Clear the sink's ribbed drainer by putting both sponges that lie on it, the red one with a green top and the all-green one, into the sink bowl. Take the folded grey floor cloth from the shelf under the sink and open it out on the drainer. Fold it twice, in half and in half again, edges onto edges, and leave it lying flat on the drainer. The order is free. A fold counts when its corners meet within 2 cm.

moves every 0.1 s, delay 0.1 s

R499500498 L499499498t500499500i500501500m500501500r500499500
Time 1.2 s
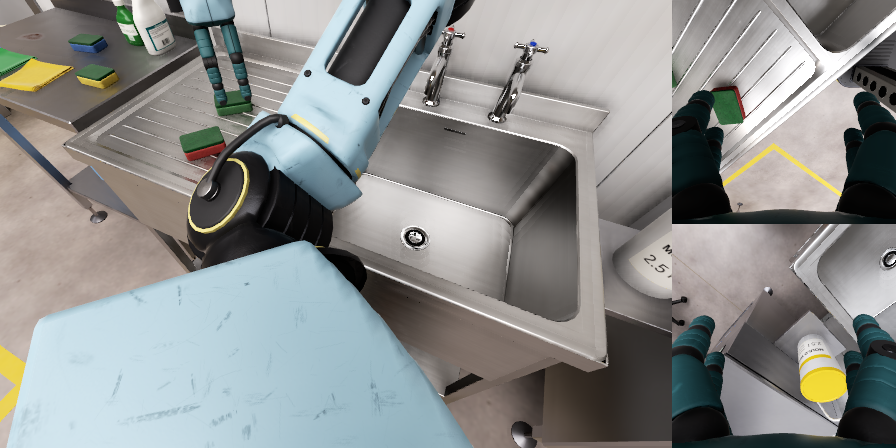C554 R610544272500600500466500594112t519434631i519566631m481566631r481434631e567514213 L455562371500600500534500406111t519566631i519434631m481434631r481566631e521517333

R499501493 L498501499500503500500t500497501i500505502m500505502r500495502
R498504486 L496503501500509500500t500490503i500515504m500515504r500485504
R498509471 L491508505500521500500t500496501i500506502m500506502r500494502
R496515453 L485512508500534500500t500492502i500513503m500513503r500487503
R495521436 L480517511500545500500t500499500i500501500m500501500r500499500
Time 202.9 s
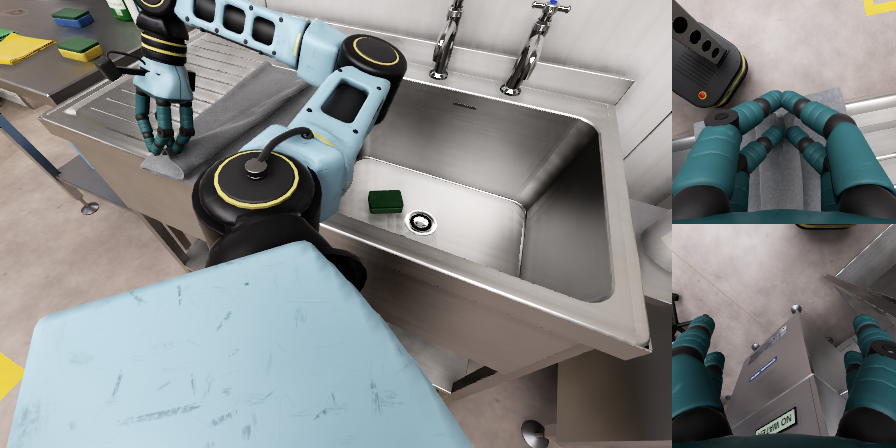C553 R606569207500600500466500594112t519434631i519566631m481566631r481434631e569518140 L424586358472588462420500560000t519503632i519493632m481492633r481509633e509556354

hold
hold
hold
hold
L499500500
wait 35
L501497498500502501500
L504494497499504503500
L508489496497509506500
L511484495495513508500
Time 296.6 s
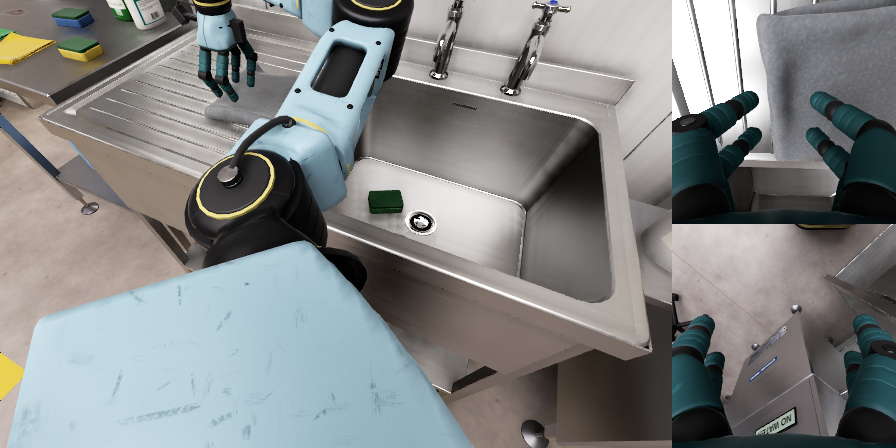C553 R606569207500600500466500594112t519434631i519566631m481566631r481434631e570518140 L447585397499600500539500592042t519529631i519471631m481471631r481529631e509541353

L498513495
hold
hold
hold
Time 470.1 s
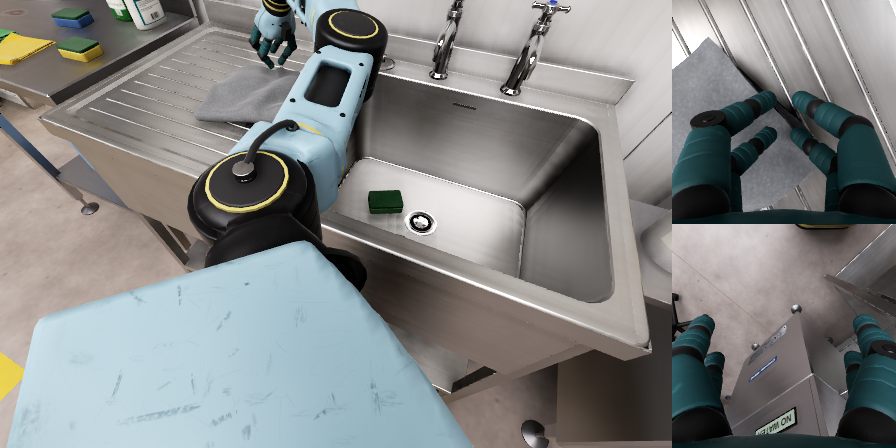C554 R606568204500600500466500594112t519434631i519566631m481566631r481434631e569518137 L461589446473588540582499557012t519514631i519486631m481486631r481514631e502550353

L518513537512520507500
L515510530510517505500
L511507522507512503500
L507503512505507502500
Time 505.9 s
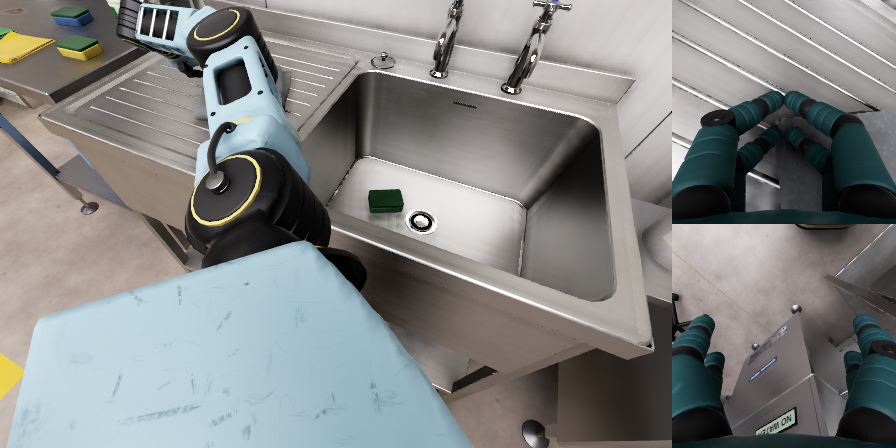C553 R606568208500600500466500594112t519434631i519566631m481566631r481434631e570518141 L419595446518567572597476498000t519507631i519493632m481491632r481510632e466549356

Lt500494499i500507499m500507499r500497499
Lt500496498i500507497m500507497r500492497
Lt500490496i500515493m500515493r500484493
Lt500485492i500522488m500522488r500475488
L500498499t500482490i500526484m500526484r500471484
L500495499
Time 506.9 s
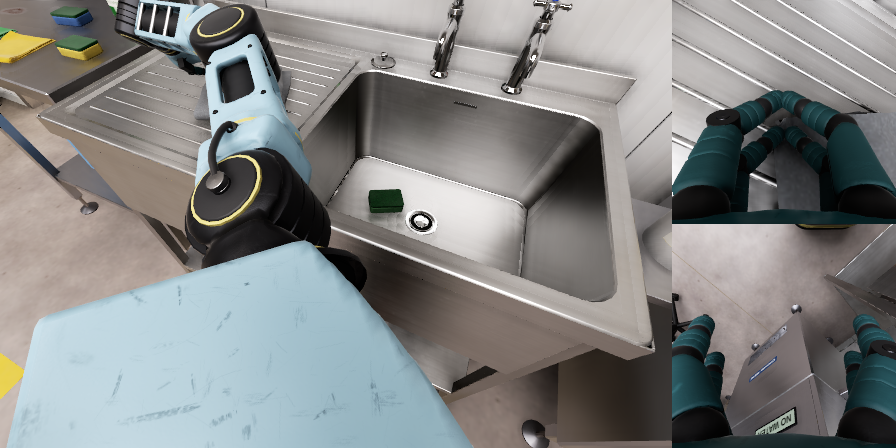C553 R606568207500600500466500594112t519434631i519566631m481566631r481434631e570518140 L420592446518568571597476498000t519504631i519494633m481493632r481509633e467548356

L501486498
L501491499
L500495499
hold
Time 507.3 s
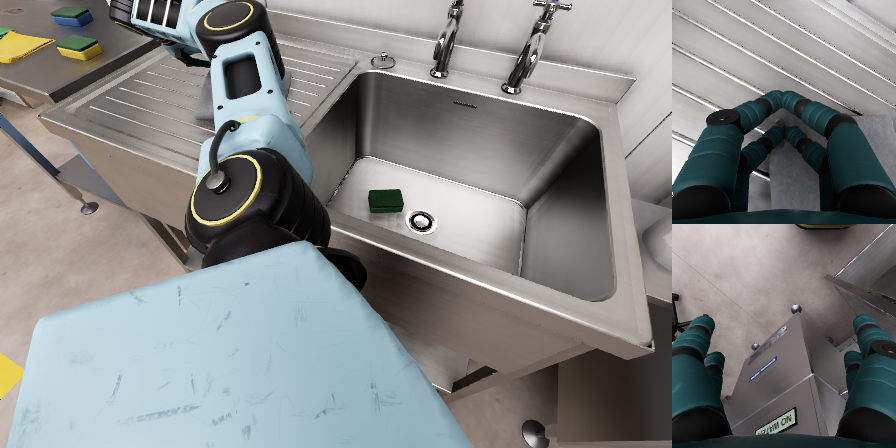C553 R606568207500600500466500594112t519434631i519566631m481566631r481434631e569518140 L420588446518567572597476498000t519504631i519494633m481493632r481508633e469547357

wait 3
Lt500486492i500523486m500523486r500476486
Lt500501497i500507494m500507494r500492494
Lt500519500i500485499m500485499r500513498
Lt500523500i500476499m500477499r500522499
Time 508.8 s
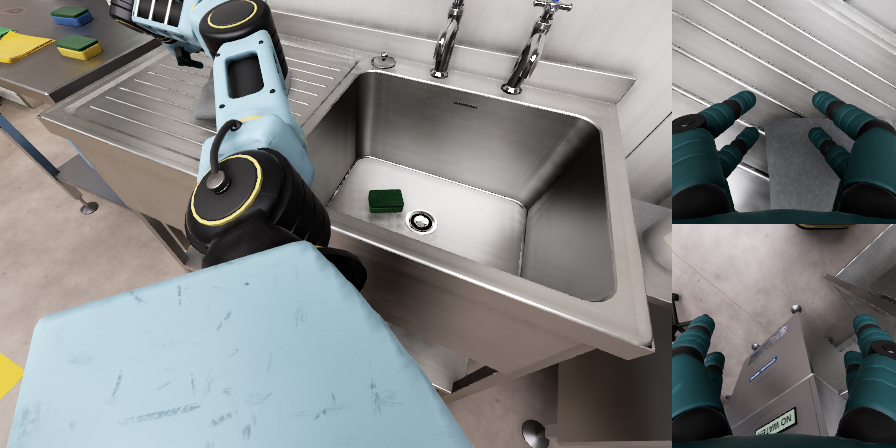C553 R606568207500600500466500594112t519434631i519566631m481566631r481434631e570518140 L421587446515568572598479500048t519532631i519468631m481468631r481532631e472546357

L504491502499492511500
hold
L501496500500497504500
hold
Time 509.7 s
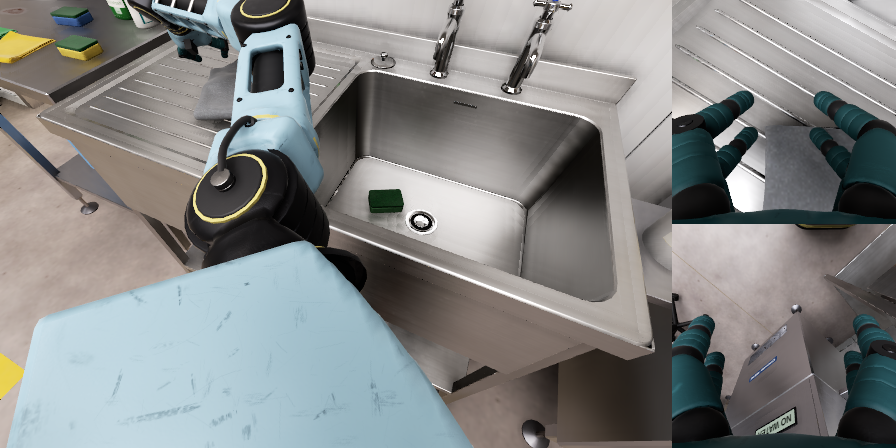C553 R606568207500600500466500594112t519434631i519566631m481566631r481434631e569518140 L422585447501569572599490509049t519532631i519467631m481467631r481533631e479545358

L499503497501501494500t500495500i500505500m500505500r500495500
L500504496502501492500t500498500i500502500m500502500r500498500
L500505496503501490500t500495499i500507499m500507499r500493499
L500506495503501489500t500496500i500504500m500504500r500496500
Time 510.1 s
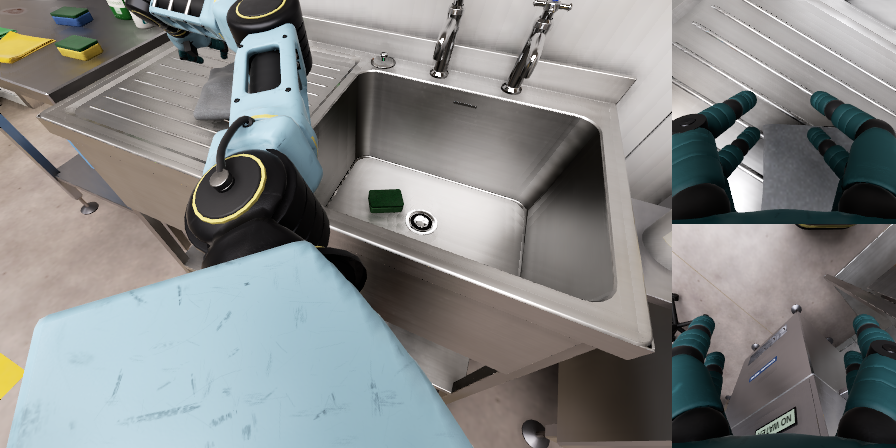C553 R606568207500600500466500594112t519434631i519566631m481566631r481434631e569518140 L422586447505568573598484508043t519529631i519470631m481470631r481530631e477545358

L500507495503501489500t500495500i500505500m500505500r500495500
L500507496503501489500t500498500i500504500m500504500r500496500
L500507496503501489500t500493498i500511497m500511497r500489497
L500506496503501490500t500498500i500502500m500502500r500497500
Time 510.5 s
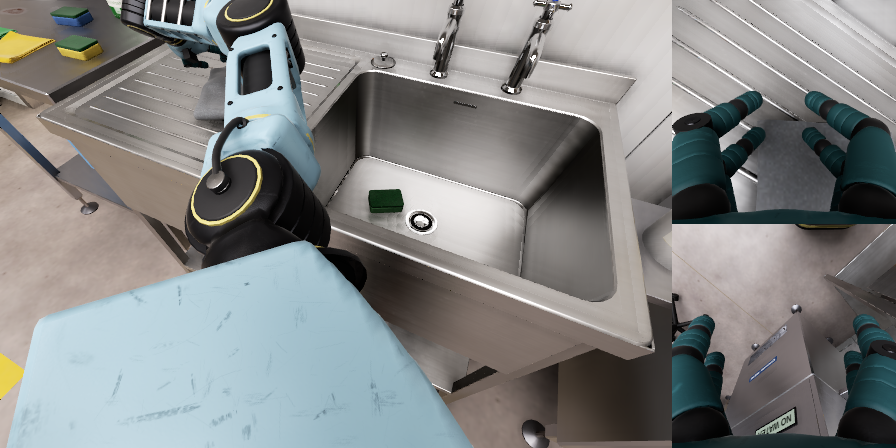C553 R606568207500600500466500594112t519434631i519566631m481566631r481434631e570518140 L422588446514564575596472507032t519524631i519476631m481476631r481524631e474545358

L500506496502501493500t500500501i500499501m500499501r500501501
L500507497t500502501r500504501
L500507498
L500507499i500499500m500499500
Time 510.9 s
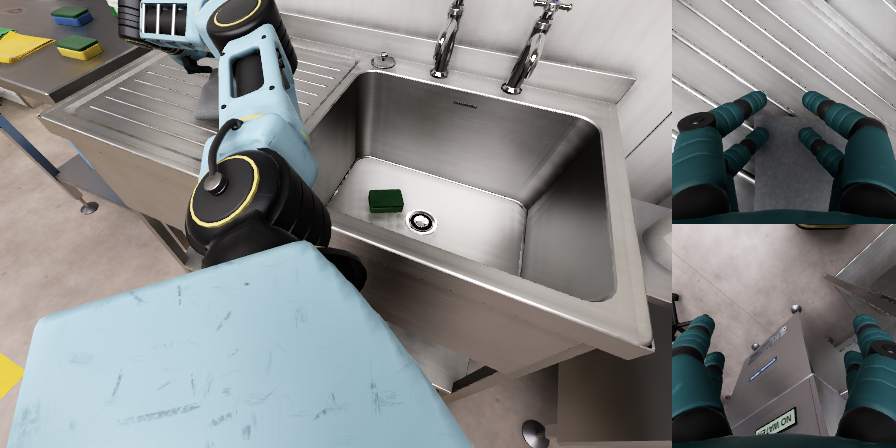C553 R606568207500600500466500594112t519434631i519566631m481566631r481434631e570518140 L422591445519562576593465505029t519523631i519477631m481477631r481523631e472546357

L499507499
L499506499
L499505498
L499504498
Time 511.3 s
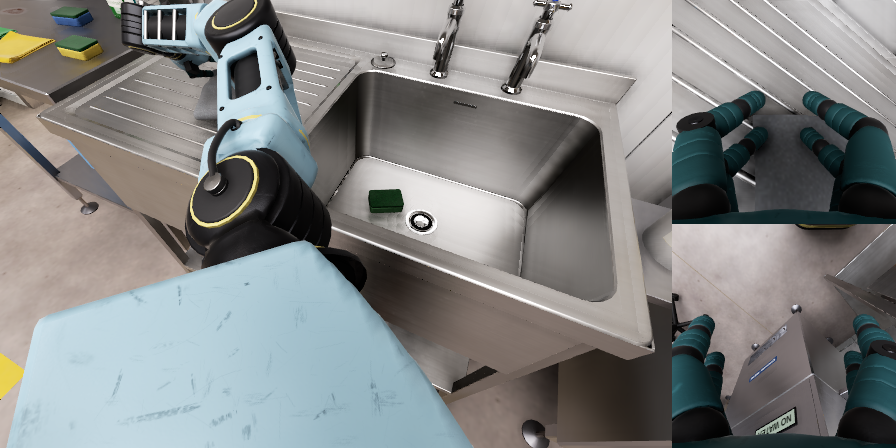C553 R606568207500600500466500594112t519434631i519566631m481566631r481434631e570518140 L422593445519561576593465505030t519523631i519477631m481477631r481523631e472546357

Lm500499500
hold
hold
Lt500495500i500505500m500504501r500495500
hold
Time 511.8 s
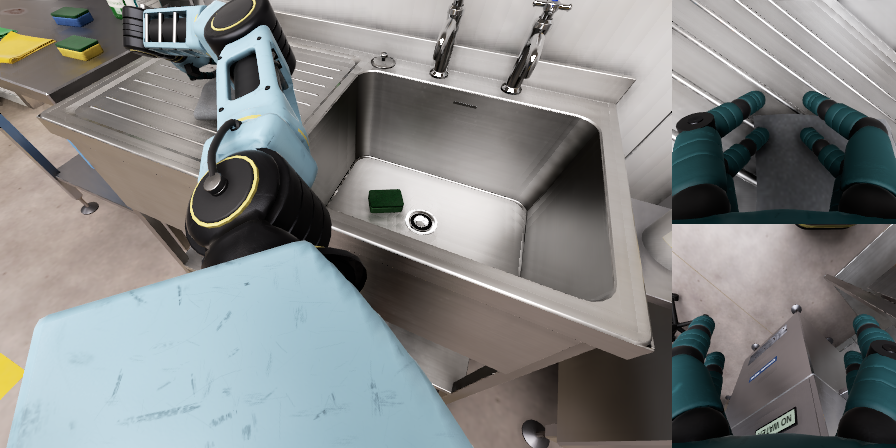C553 R606568208500600500466500594112t519434631i519566631m481566631r481434631e570518141 L422594445519561577593465505030t519523631i519477631m481479630r481524631e471546358

Lt500495500i500505500m500504501r500495500
Lt500495500i500505500m500505500r500495500
L499500499t500495500i500505500m500505500r500495500
Lt500495500i500505500m500505500r500495500
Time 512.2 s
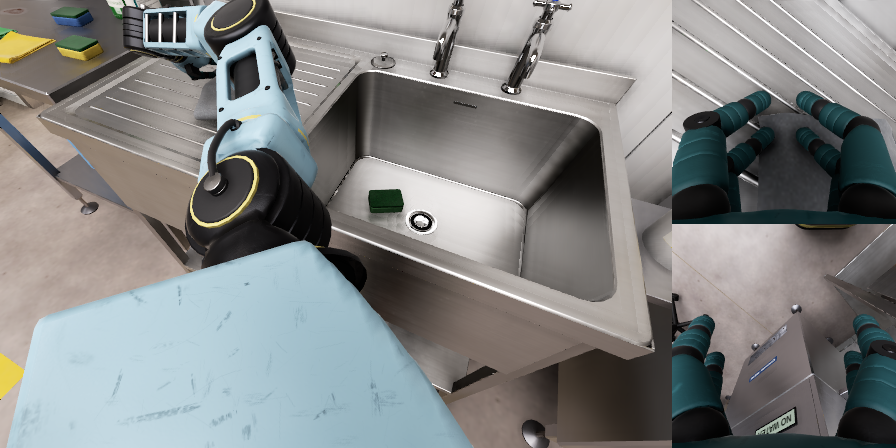C553 R606568208500600500466500594112t519434631i519566631m481566631r481434631e570518141 L422594445519562576593465505017t519516631i519483631m481485631r481518631e471546357

Lt500495500i500505500m500505500r500495500
Lt500495500i500505500m500505500r500494500
Lt500495500i500505500m500505500r500494500
Lt500495500i500505500m500505500r500494499
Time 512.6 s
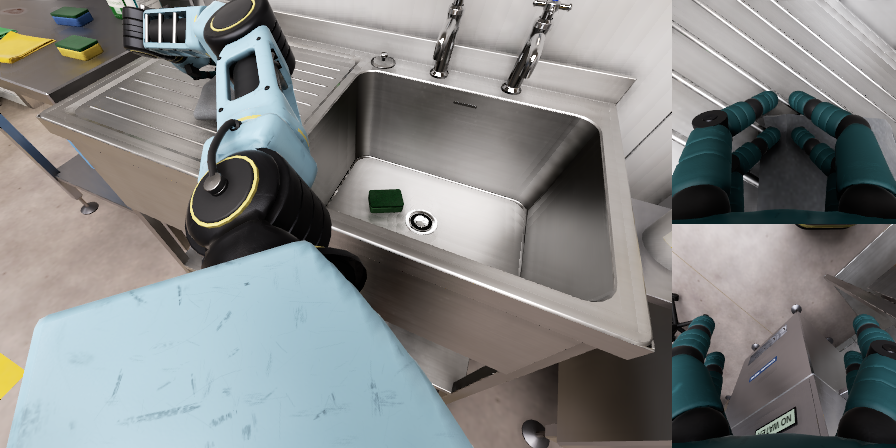C553 R606568207500600500466500594112t519434631i519566631m481566631r481434631e570518141 L422594445519562576593465505005t519510631i519489631m481490631r481514632e471547357

Lt500495500i500505500m500505500r500493499
Lt500495500i500505500m500506500r500493499
Lt500494500i500505500m500506499r500493499
L499500499i500506499m500507499r500497499
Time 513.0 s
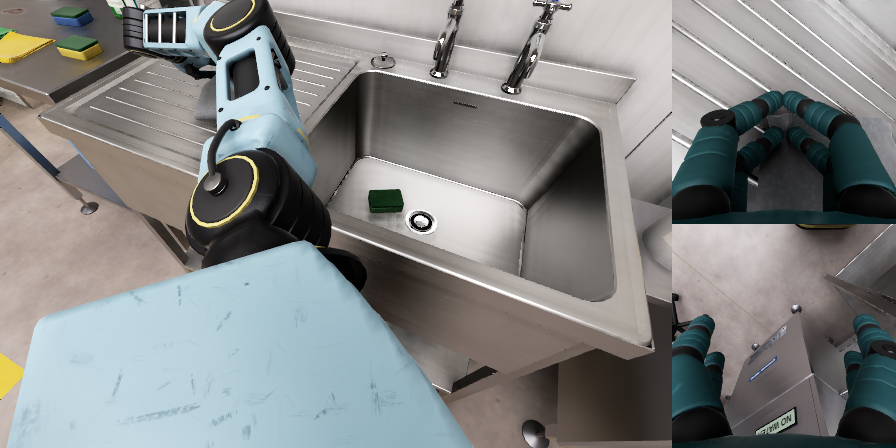C553 R606568207500600500466500594112t519434631i519566631m481566631r481434631e570518141 L422594445519562576593465505000t519505632i519492632m481493632r481512633e471547357

Lt500495499i500508499m500504499
L499501499t500493497i500509496m500509496r500489496
Lt500488494i500517492m500516492r500480492
L499501499t500483491i500524486m500524487r500473487
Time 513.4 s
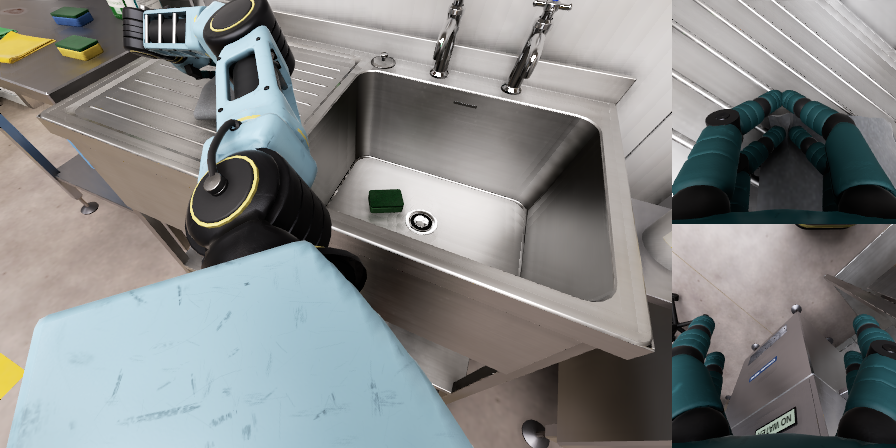C553 R606568207500600500466500594112t519434631i519566631m481566631r481434631e570518141 L422594445519562576593465505000t519503632i519493633m481494632r481511633e471547357

Lt500482489i500527484m500526484r500471484
L499501499t500482490r500472485
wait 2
L499498499
L499495499
L500490499
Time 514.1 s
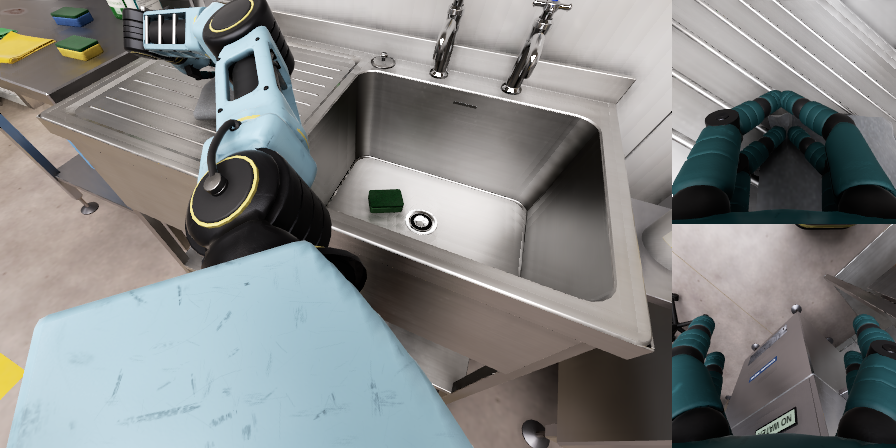C553 R606568208500600500466500594112t519434631i519566631m481566631r481434631e569518141 L422594445519562576593464505000t519503632i519493633m481495632r481511633e471547357

L501486498
L501482498
L502481497501500499500
L502483498
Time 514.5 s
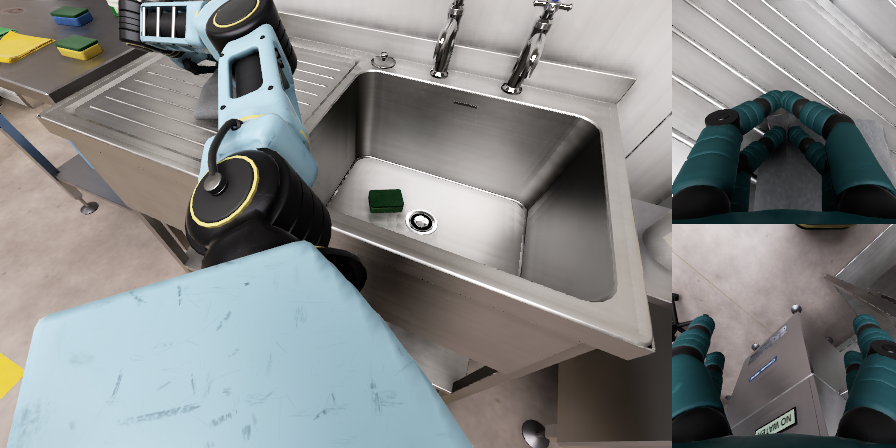C553 R606568207500600500466500594112t519434631i519566631m481566631r481434631e570518140 L423590445519562576593464505000t519503632i519493633m481495632r481511633e473546357

L501487498
hold
L499496499500500500500
hold
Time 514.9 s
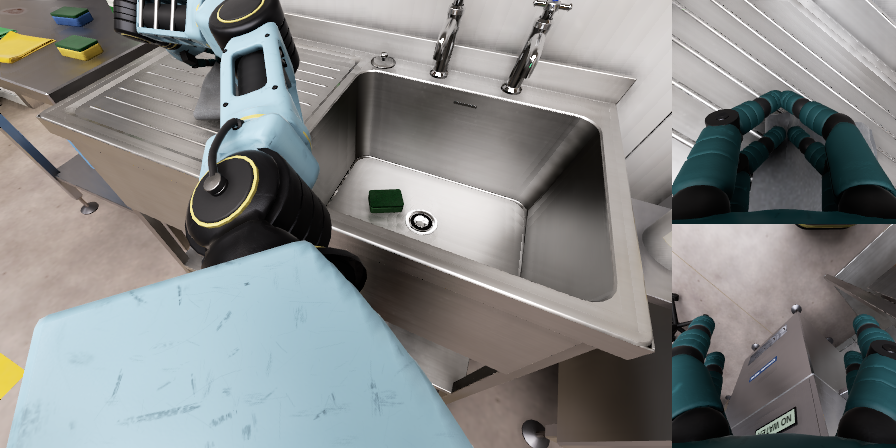C553 R606568207500600500466500594112t519434631i519566631m481566631r481434631e570518140 L423587445520561577593464505000t519503632i519493633m481495632r481511633e473545357

hold
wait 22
L501497498500500501500
L502494497499500502500
L504488495498500505500
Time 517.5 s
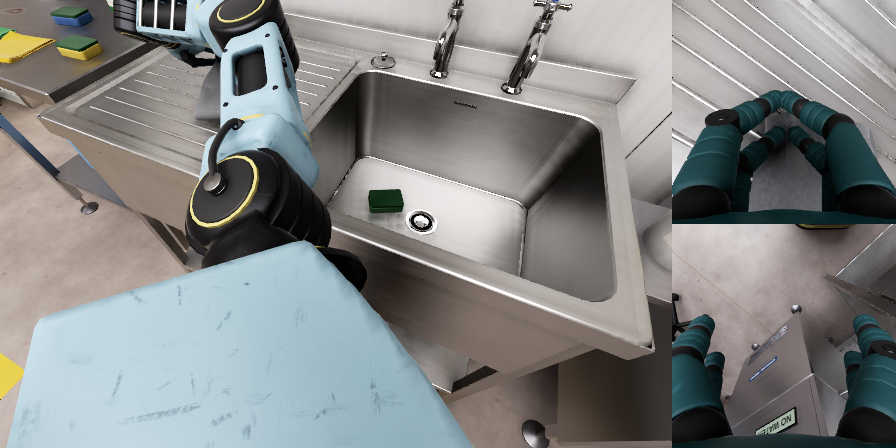C553 R606568207500600500466500594112t519434631i519566631m481566631r481434631e570518140 L423586444519561576593465505000t519503632i519493633m481495632r481511633e474545357

L506482493498501507500
L507478490497501509500
L509476488496501510500
L510476485496501510500
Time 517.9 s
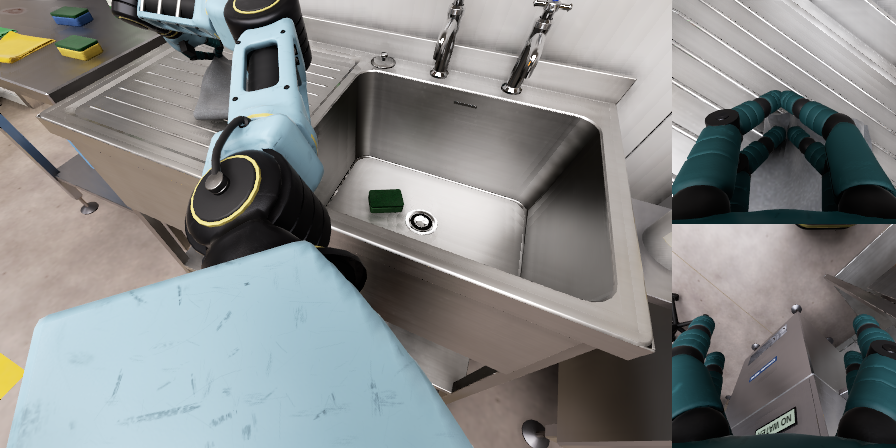C553 R606568207500600500466500594112t519434631i519566631m481566631r481434631e570518140 L425581442514565574596473505000t519503632i519493633m481494632r481511633e480542358

L511477483495501511500r500472485
L513479479495501510500
L514481477494501510500
L515482474494501510500
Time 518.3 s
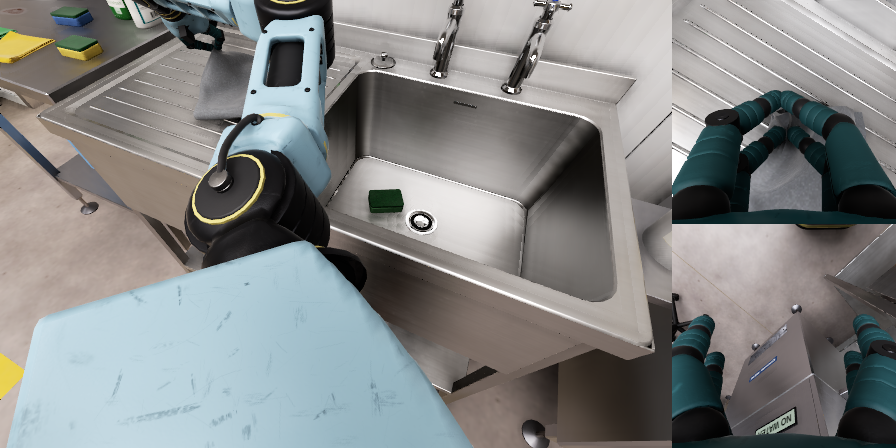C553 R606568207500600500466500594112t519434631i519566631m481566631r481434631e569518140 L429574436507570571599484506000t519503632i519493633m481494632r481511633e490540357

L515483473494501510500
L515485474494501510500
L514486476494501509500
L511489480495500507500
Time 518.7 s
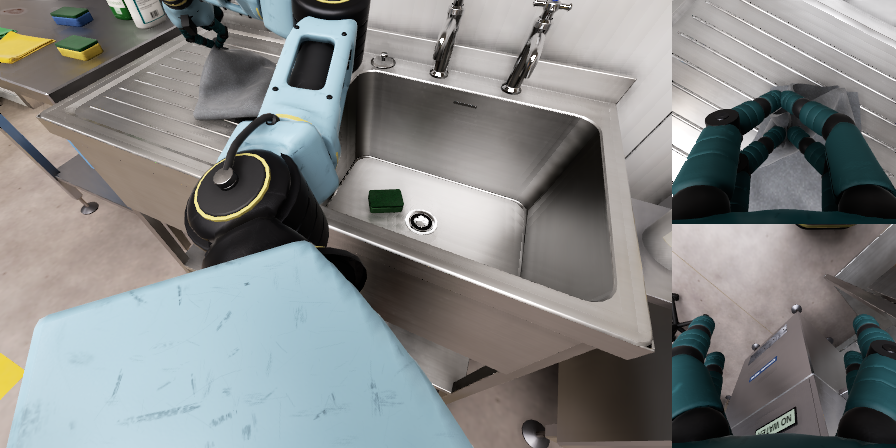C553 R606568207500600500466500594112t519434631i519566631m481566631r481434631e569518140 L433569428500575567600496505000t519503632i519493633m481494632r481511633e499540356

L508492485497500505500
hold
hold
hold
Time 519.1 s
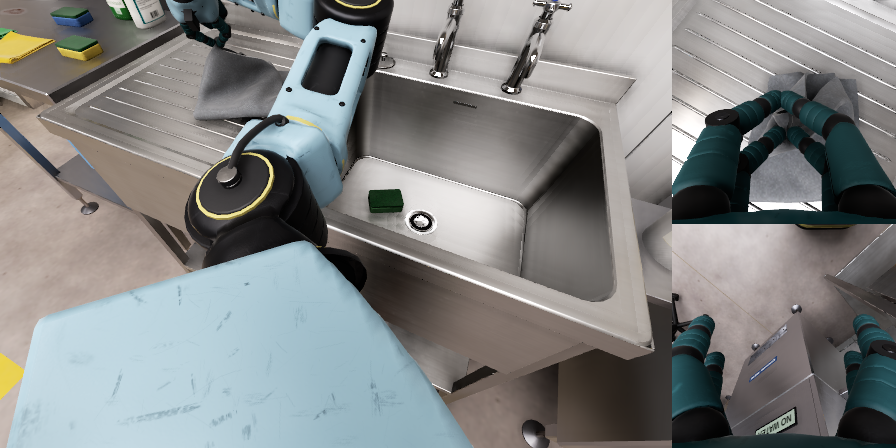C553 R606566204500600500466500594112t519434631i519566631m481566631r481434631e568516138 L436566423497576565600500505000t519503632i519493633m481494632r481511633e504539352

hold
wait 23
L499500501500500499500
L497501505500500498500
L495504512502501496500
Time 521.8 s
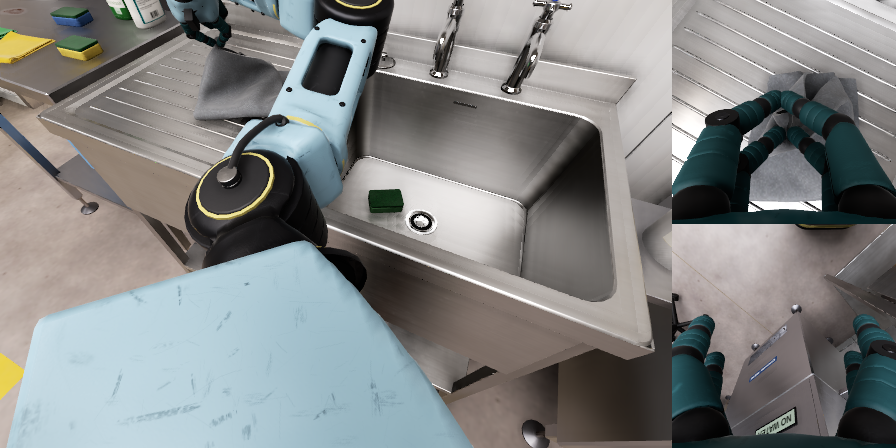C553 R606568207500600500466500594112t519434631i519566631m481566631r481434631e569518140 L435568426497576564600499505000t519503632i519493633m481494632r481511633e503540355

L493506519503501494500
L492509524504501493500
L491510527504501492500
L491512526505500492500
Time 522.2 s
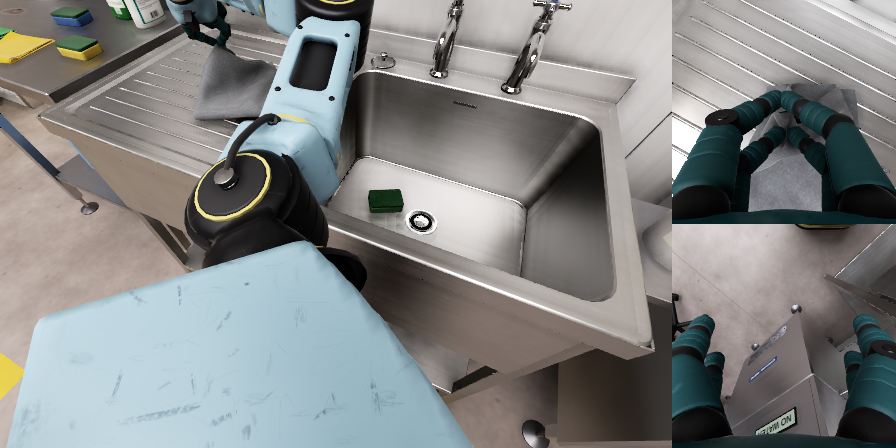C553 R606568207500600500466500594112t519434631i519566631m481566631r481434631e569518140 L433570433503575567600492504000t519503632i519493633m481494632r481511633e496540356

L492514525505500492500
L494515521505500492500
L495516518504500493500
L496516515503500493500
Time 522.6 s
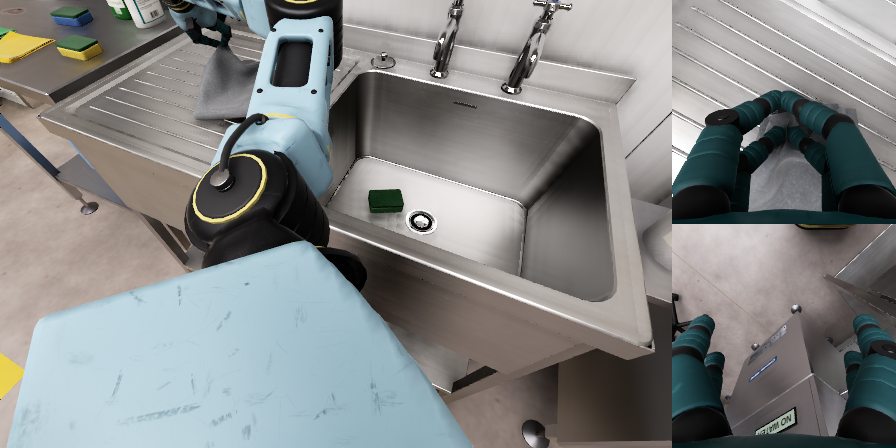C553 R606568207500600500466500594112t519434631i519566631m481566631r481434631e569518140 L432575440509571570599484503000t519503632i519493633m481494632r481511633e488541357

L497517514503499493500
L498517512503499493500
L497518512503499494500
L497517511503499494500
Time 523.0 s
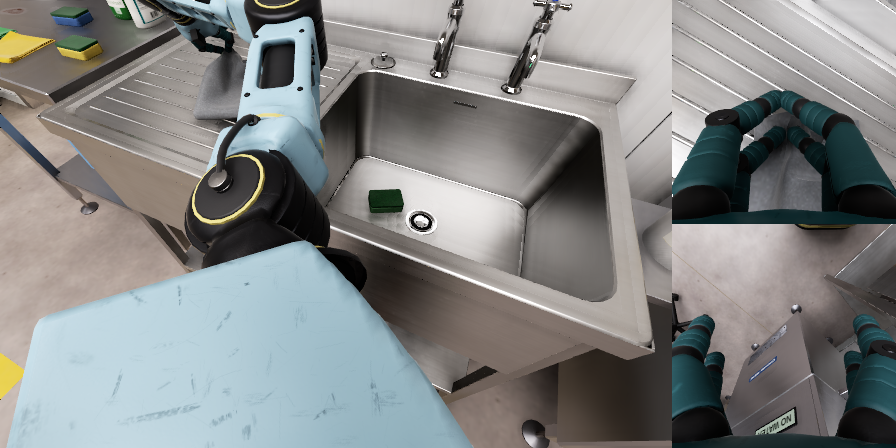C553 R606568207500600500466500594112t519434631i519566631m481566631r481434631e569518140 L431581445514568572597476503000t519503632i519493633m481494632r481511633e483542358

L498516510503500495500
L498512508502500496500
L499508505501500497500
L499504502
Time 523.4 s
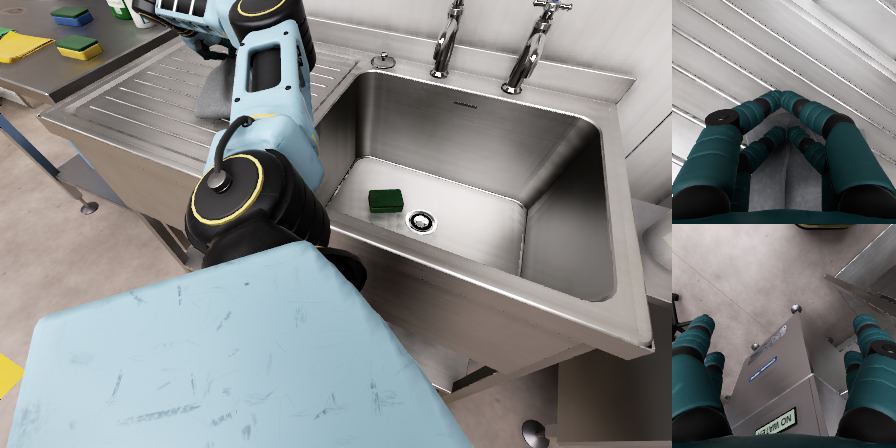C553 R606568207500600500466500594112t519434631i519566631m481566631r481434631e570518140 L431585448517566573596472503000t519503632i519493633m481495632r481511633e479544358

hold
hold
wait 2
L499500499
L499501499501500499500
